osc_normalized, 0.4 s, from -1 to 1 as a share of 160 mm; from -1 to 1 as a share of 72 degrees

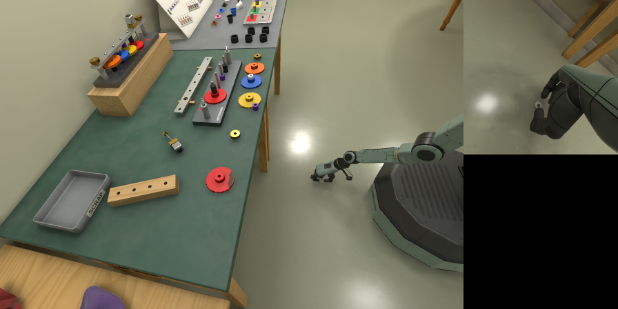R 523 -145 11, 0 1 -100, 100 -1 0, 14, tips 22 33 128, 23 80 131, 8 53 90, -13 48 80. Base. Camera 735 661 1310, 23 -58 -78, -97 -19 -15

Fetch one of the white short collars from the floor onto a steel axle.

[-0.001, -0.001, -0.035, 0.000, 0.000, 0.000, 0.75, 0.000, 0.000, 0.000, 0.000, 0.000, 0.000, 0.000, 0.000, 0.000, 0.000, 0.000, 0.000, 0.000, 0.000, 0.000]
